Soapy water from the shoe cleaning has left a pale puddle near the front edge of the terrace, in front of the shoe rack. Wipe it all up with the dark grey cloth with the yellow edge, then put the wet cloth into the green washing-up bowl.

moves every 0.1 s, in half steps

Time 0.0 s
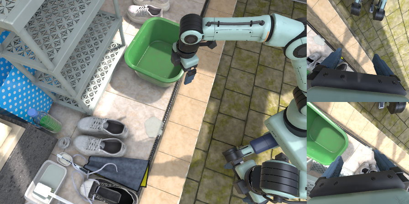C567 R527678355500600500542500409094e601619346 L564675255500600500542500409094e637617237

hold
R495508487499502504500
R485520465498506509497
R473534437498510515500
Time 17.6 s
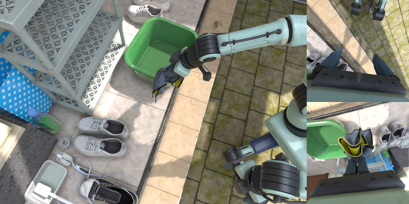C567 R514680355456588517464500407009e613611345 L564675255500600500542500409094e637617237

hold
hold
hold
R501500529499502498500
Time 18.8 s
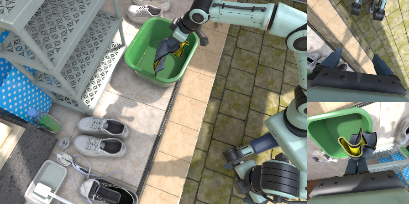C567 R518680394467592519456502410009e606617350 L564675255500600500542500409094e637617237

R512522633500510492500
R505548616500508492500
R499576593
R494602564
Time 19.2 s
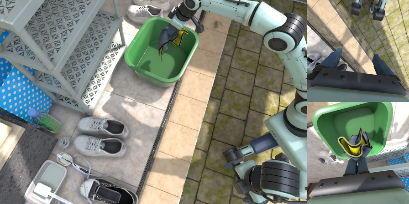C567 R519687411471594519453504412009e597626357 L564675255500600500542500409094e637617237

R490614540500502500500
R487622522
R486624516
R487624514
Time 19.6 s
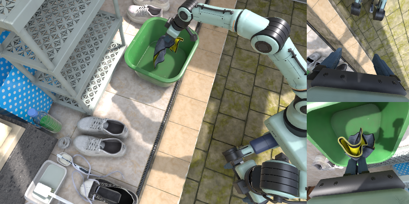C567 R517706417472594519453504412009e592635361 L564675255500600500542500409094e637617237

R488620511
R492608508
R493594506
R497586503
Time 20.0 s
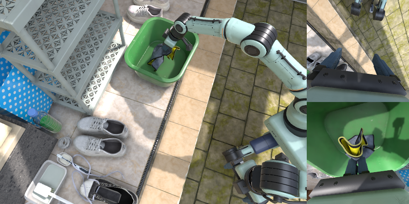C567 R515727419471594519453504412009e587643364 L564675255500600500542500409094e637617237

R499580502
R500574500
R500564500
R500544500
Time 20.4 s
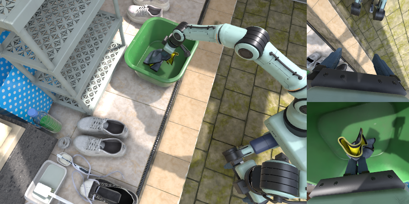C567 R515739419471594519453504412009e585650366 L564675255500600500542500409094e637617237

hold
hold
hold
hold
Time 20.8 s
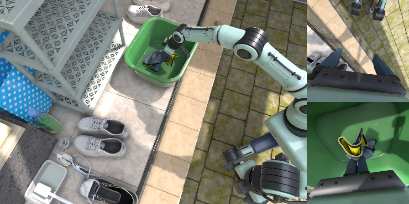C567 R515741419471594519453504412009e584651366 L564675255500600500542500409094e637617237

hold
R500500500500500500540
R500500500500500500540
R500500500500500500537
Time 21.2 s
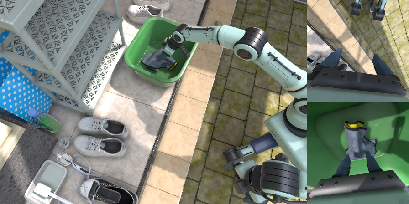C567 R515741419471594519453504412055e584651366 L564675255500600500542500409094e637617237

hold
hold
hold
R503488497500500500519
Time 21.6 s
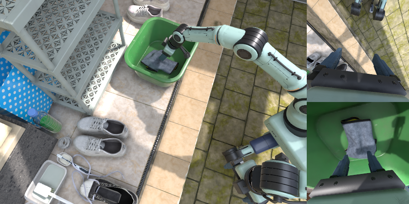C567 R515741419471594519453504412054e584651366 L564675255500600500542500409094e637617237

R509466494
R515434488500500500520
R525408483
R532392479
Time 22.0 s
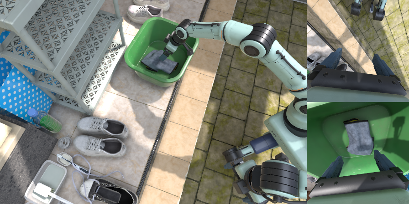C567 R518730417471594519453504412094e587644364 L564675255500600500542500409094e637617237

R538384478
R539382475
R539384474
R535396475
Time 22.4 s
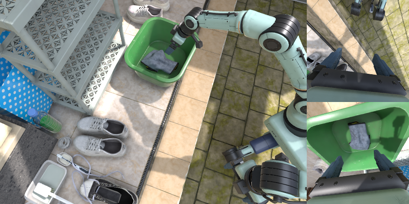C567 R524710412471594519453504412094e595629359 L564675255500600500542500409094e637617237

R530416480
R519442487
R511470493
hold
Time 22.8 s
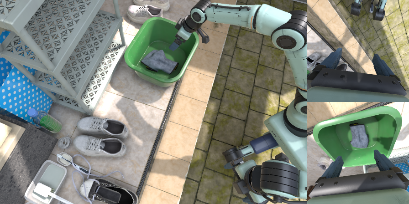C567 R527701410471594519453504412094e601623356 L564675255500600500542500409094e637617237

hold
R500498500
hold
hold
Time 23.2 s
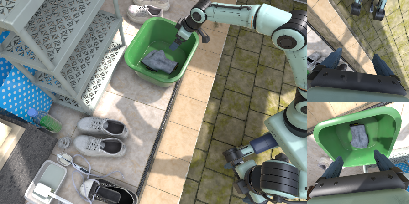C567 R527701410471594519453504412094e601622356 L564675255500600500542500409094e637617237

hold
hold
hold
hold
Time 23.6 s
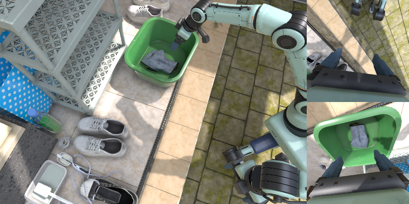C567 R527701410471594519453504412094e601622356 L564675255500600500542500409094e637617237

hold
hold
hold
hold
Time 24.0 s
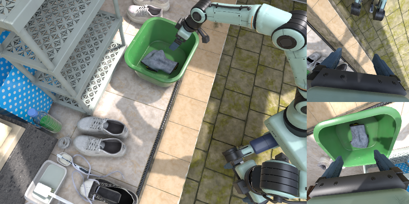C567 R527701410471594519453504412094e601622356 L564675255500600500542500409094e637617237

hold
hold
hold
hold
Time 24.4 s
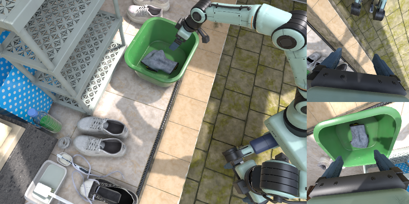C567 R527701410471594519453504412094e601622356 L564675255500600500542500409094e637617237

done
